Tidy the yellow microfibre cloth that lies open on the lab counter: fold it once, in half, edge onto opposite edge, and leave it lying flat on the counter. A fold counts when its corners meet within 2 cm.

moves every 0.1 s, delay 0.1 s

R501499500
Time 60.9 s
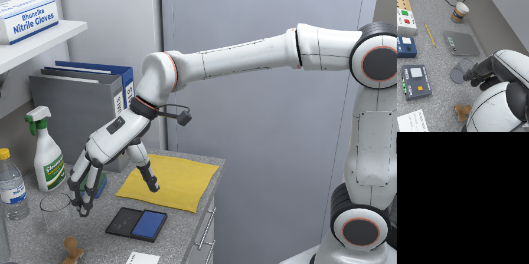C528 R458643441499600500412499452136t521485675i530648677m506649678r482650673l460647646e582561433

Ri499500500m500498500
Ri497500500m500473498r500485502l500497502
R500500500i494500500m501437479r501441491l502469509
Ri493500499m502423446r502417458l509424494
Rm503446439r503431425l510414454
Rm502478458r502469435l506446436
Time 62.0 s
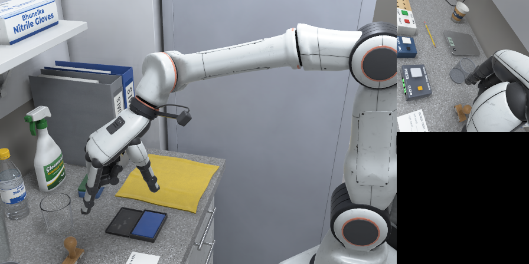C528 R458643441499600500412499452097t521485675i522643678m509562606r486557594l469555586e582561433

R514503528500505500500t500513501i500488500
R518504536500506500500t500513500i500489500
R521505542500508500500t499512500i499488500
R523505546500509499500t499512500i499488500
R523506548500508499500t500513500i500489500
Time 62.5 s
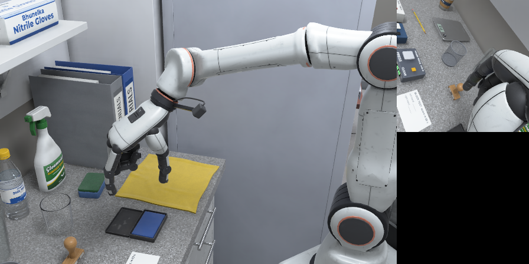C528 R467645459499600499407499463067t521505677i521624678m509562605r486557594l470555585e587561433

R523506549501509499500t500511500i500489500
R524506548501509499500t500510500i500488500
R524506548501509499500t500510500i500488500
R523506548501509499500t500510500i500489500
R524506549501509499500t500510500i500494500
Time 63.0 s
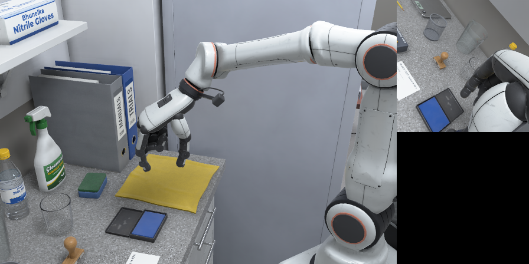C528 R480649486499600499402498479040t521522677i521605678m509562605r486557594l470555585e587561433

R521505544501508498500t500509500i500496500
R518504537501506498500t501508499i501488498m500500499r500501499l501500498
R514503529502505499500t501500500i500498500m500500501r500501500l501500500
R510502521502504499500t500503499i500497499m500500501
R506501512501502499500t500500501i499505501l500500501
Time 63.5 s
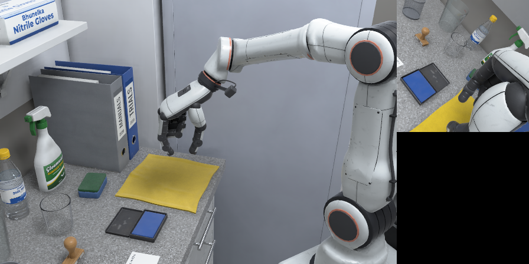C528 R490651507499600499400499491025t522532676i522596678m509561605r486557593l470555584e585561437

hold
hold
hold
hold
hold
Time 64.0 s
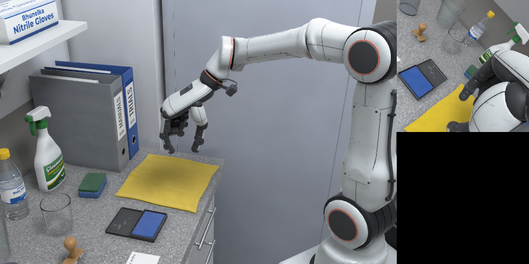C528 R491651509500600500400500492026t522533677i522599678m509562606r486558594l470555585e584561438

hold
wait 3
R500503499e501504499
R500509499e501510499
R500515499e501516499
R500521499e500520500
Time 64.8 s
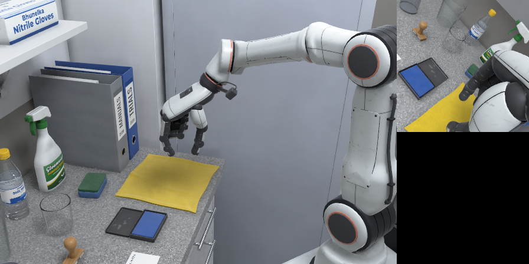C528 R491654509500600500400500492026t522533677i522599678m509562606r486558594l470555585e584563438

R500526499e500521500
R500524499e500520500
R501521500e500520500
R501519500e501520499
R500520499e501521499
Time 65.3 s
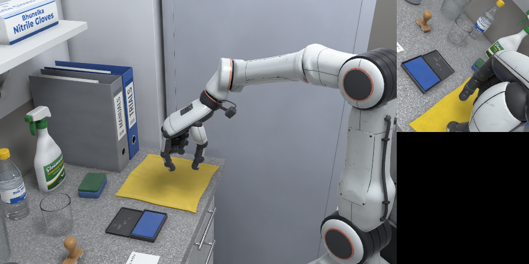C528 R491667509500600500400500492026t522533677i522599678m509562606r486558594l470555585e584574438

R500520499e501521499
R500520499e500521499
R500520500e500520499
R500519499e500520499
R500520499e500520499
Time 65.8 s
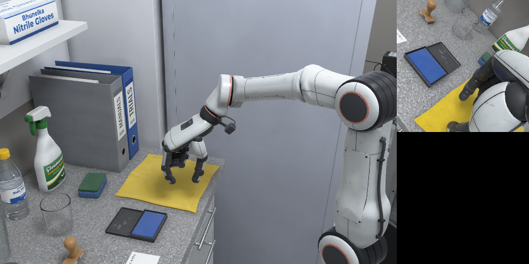C528 R491679509500600500400500492026t522533677i522599678m509562606r486558594l470555585e584585438

R500519499e501520499
R500520500e500521499
R500519500e501521499
R500516499e501521498
R500510499e502516498
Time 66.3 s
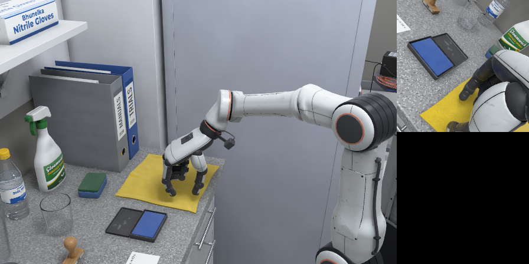C528 R491689509500600500400500492026t522533677i522599678m509562606r486558594l470555585e584597438

Re501508499
R501501500
hold
hold
hold
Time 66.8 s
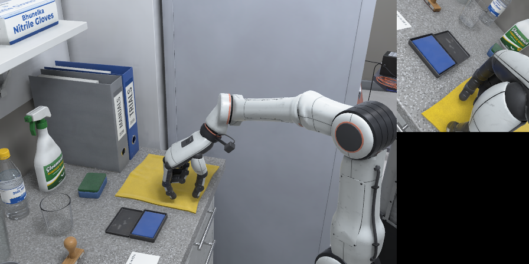C528 R491691509500600500400500492026t522533677i522599678m509562606r486558594l470555585e584601437

R500500500
R498501504
R496503509
R497504508
R499503502
R501502499
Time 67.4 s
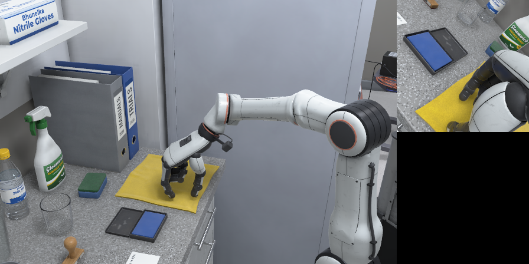C528 R489693512500600499400500492026t522533677i522599678m509562606r486558594l470555585e582602440

R501503499
R500503500
R500503499
R500503499
R500503499
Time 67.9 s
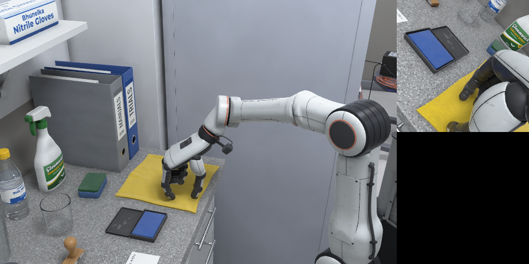C528 R490694512500600500400500492026t522533677i522599678m509562606r486558594l470555585e582602440

R500503499
R500504499
Rt500500499
hold
Rt500501499
hold
Ri499501499
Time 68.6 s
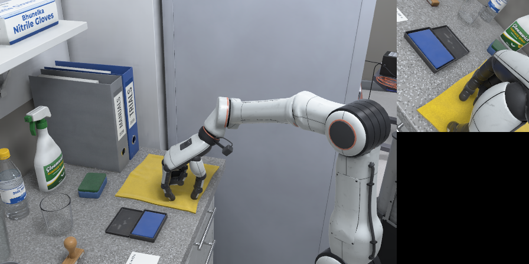C528 R489695512500600500400500492026t521533676i522599678m509562606r486558594l470555585e582602441

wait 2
Rt500502500i500498500m500500499l500500499
Rt500509499i501491499m500500496r500500497l500501497
Rt501517497i502483497m500499495r500500496l501500496
Rt502519496i503482496m500500495r499500496l501501496
R500502499t503525492i504475492m500500495r499500496l501501496
R499502499t503527490i504474490m500500495r500500496l501501496
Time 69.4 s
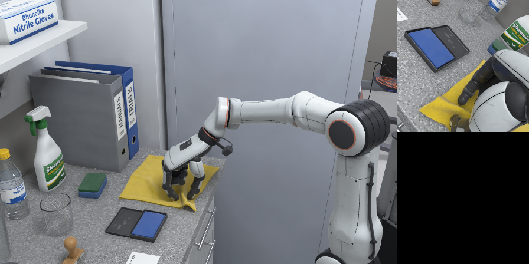C528 R489696512500600500400500492003t522548673i523584675m509561600r486557590l470556581e582602441

R497502499t502523491i503478491m500500496r500501496
R497501499t502524491i503478491m500500496r500501496l500501497
R497502499t502526490i504476490m500500496r500501496l500501497
R497502499t503527490i505474489m500501496r500501496l500501497
R496503499t502528489i504473488m500501497r500501497l500501497
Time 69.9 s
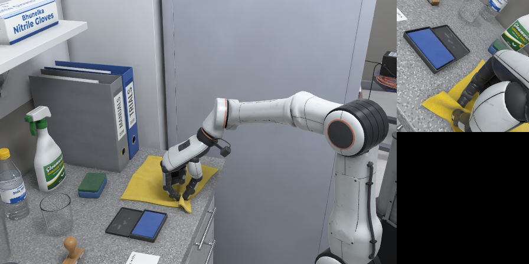C528 R488696512500600500400500492000t523555673i525578674m509561593r486558584l470558576e581602441

R496503499t501529488i501472487m500502498r499501498
R497503500t503530488i505471487m500502498r499502498l500501499
R497503500l500501499
R497503499t504531487i506470486r500502499
R497503499t504532486i506469485
